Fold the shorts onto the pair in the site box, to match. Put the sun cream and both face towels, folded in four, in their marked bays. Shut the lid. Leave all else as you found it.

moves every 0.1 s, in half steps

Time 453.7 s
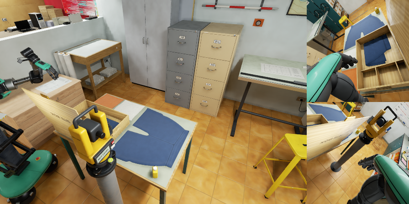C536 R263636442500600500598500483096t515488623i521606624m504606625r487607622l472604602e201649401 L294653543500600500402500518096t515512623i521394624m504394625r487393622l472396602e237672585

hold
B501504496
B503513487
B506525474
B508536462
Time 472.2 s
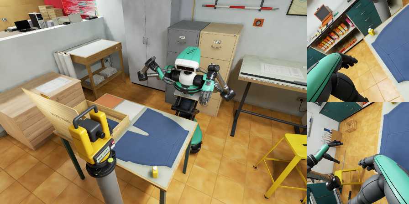C536 R541652551600501503501561421096t515488623i521606624m504606625r487607622l472604602e473694629 L592676502500600500546500589096t515512623i521394624m504394625r487393622l472396602e654693539

R489412503548502382500e488552516
R469404510553498383500e487544523
R457396518551494387500e486532530
R446398521550492392500e485522538
R437408521553488394500e485514543
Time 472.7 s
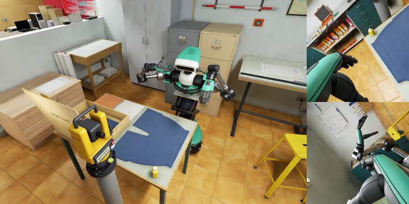C536 R529623554554417483570555454096t515488623i521606624m504606625r487607622l472604602e469704636 L592676502500600500546500589096t515512623i521394624m504394625r487393622l472396602e654693539

R430428515559484397500e486508545
R425456502565482397500e488508546
R422484491569482398500e489506547
R424518479573482399500e491506546
R429548473573484402500e494504546
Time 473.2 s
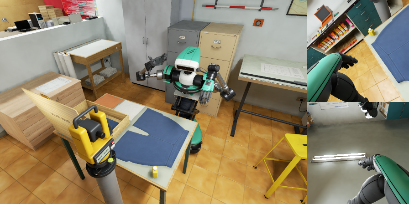C536 R506619550481430432598490483096t515488623i521606624m504606625r487607622l472604602e466705648 L592676502500600500546500589096t515512623i521394624m504394625r487393622l472396602e654693539

R439576472575488406500e495504544
R454598479577492410500
R468624487580496416500
R480636501577500421500
R492644515576504426500
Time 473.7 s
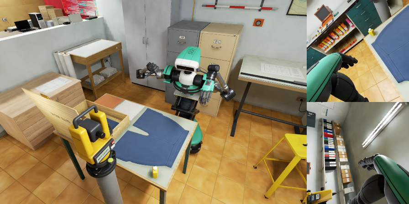C536 R496648545460507409572441464096t515488623i521606624m504606625r487607622l472604602e465705660 L592676502500600500546500589096t515512623i521394624m504394625r487393622l472396602e654693539

R499642531575510430500
R499630543571516434500e501502525
R495616550562522441500e502506518
R490602553556528445500e501506514
R486586554549534452500e501504511
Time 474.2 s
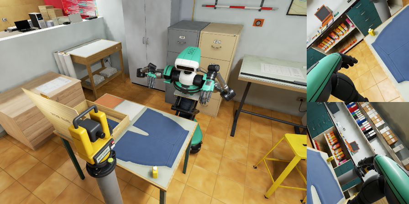C536 R495687559475580445522449417096t515488623i521606624m504606625r487607622l472604602e466706668 L592676502500600500546500589096t515512623i521394624m504394625r487393622l472396602e654693539

R483574555543538458500e502504504
R486558554538538464500e502502507 L500496500500500500500
R487552553534538469500e502502504 L501500501
R488542549529536475500e500502503
R489536544525532479500e499504501
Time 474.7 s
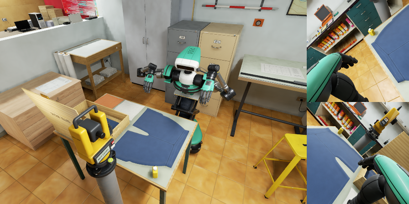C536 R492702574490597478479477405096t515488623i521606624m504606625r487607622l472604602e466706671 L592676502500600500546500589096t515512623i521394624m504394625r487393622l472396602e654693539

R489530539520528483500e500506500
R492522533518524486500
R496514529514518491500
R498512523511514494500
R496508513507510495500
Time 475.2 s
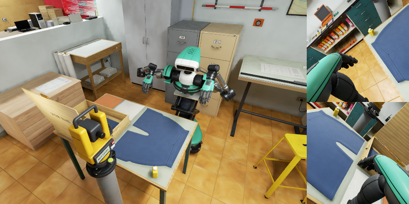C536 R490708583497600492460492409096t515488623i521606624m504606625r487607622l472604602e466707672 L592676502500600500546500589096t515512623i521394624m504394625r487393622l472396602e654693539

hold
R499500501
hold
hold
hold
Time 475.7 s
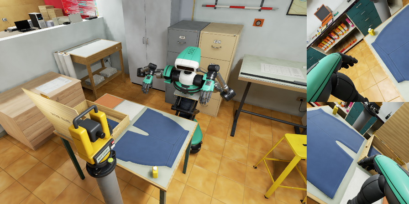C536 R490708583497600493459493409096t515488623i521606624m504606625r487607622l472604602e466707672 L592676502500600500546500589096t515512623i521394624m504394625r487393622l472396602e654693539

R501516499t500501500i500499500r500497500l500498501 L490524502t500498501i500501500m500501500r500503500l500502501e516508504
R500530497t500509503i500495502m500497501r500494500l500496502e504504517 L482550502499502501500t500488503i500506502m500503501r500506500l500504502e534512507
R499538499t500502501i500499501m500498500r500498500l500499501 L476576503499504501500t500496501i500504501m500505500r500504500l500503502e549518512
R500540497t500505501i500494501m500493500r500495500l500497502 L472592501499504501500t500495501i500507501m500507500r500506500l500503502e543530509
R498546496t500504500i500495500m500489499r500495500l500494503 L469600501497504503500t500498499i500506500m500510499r500505500l500505503
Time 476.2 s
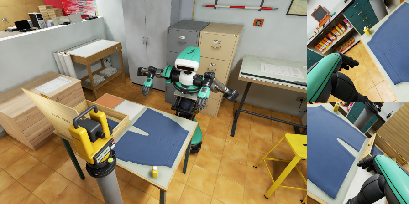C536 R490717582497600493459493409091t515494625i521599626m504601625r488601622l472601604e467707677 L586693503500600499548501588088t515505625i521404627m504400625r488400622l472400605e662697541

R497556494501500501500t500508500i500491500m500489500r500493500 L468608503497504503500t500494500i500506499m500511500r500507500l501508504
R497554494t500511500m500488500r500490500l501492504 L466604504497504503500t500490499m500510500r500510500l501509504
R498556496t500511500i500497498m500494500r500488500l501493503 L463604505497504503500t500489500i500507499r500507500l501509503
R497556494t500511500i500494499m500491500r500488500l500492502 L462604500497504503500t500490500i500510500m500505500r500510500l500505501
R497554494t500510500i500490500m500493500r500489500l500489501 L462602500497506503500t500495500i500511500m500507500l500505500
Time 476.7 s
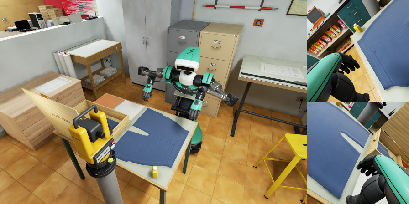C536 R489732581497600494459493409063t515509625i521589626m504586625r488585622l473588609e469707682 L577721503497600496552505586062t515491625i521415626m504413625r488413622l473412609e666709542

R500546494t500503500i500489500m500495500r500495500l500496500 L465600500t500497500i500509500m500510500r500510500l500504500e503530506
R498538496t500504500i500489500m500495500r500495500l500496500 L469592501499504501500t500495500i500504500m500507500r500505500l500505500
R499532499i500496500m500495500r500495500l500496500 L473574503t500496500i500505500m500505500r500505500l500505500
R499530499i500495500m500495500 L479556502497502500500m500504500r500505500l500505500
R499516499t500503500m500495500l500496500 L489528501t500496500l500504500
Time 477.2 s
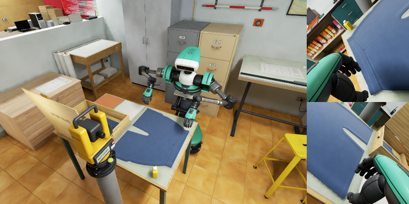C536 R489741580497600494459493409049t515514625i521578626m504578625r488577622l473580609e469706684 L570741503497600495554506584048t515486625i521423626m504422625r488421622l473420609e666717543

Rt500504500 L497508500499502501500t500496500
Rt500506499i500496499 Lt500498500i500502500
Rt501513498i500493499m500497499 L501498501t500492499i500505499m500503499
Rt500501500i500501500m499500500 Lt500498500i500500499m500501500
Rm500501500 Li500499500
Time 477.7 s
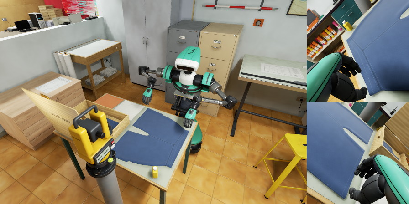C536 R489742580497600494459493409036t516523624i521572625m504574625r488576622l473578609e469706684 L569742503496600494555507583038t515480624i521427625m504426625r488424622l473422609e666717543

R501514501t499494501 L501514499
R506538500 L503538497501500499500m500499500
R507562498501502499500 L503562494t500501500
R506574497 L502576491501502499500
R506572497501502499500 L501574493
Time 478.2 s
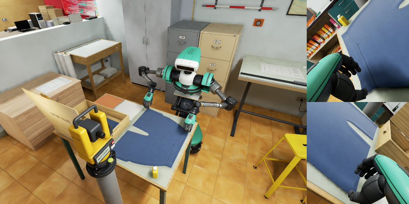C536 R490755579497600495458494409042t515518625i521575625m504576625r488576622l473578609e469708684 L570756502497600496555505583042t515482624i521425626m504424625r488424622l473422609e667721544

R504562498 L501562496
R501542499 L500542500
R500522500 L500522500
R499510501 L500512500
Li500499500
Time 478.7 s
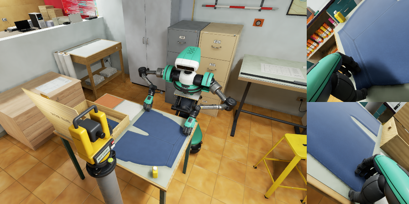C536 R490762579498600495458494409041t515519624i521575625m504576625r488576622l473578609e469711683 L570762501497600495555506583042t515482624i521425626m504424625r488424622l473422609e667724545

L500510500
R497508497
R499506499t500504500i500495500m500495500r500495500l500496500 Lt500496500i500505500m500505500r500505500l500505500
L499508499
Ri500495500m500495500l500496500 Lm500505500
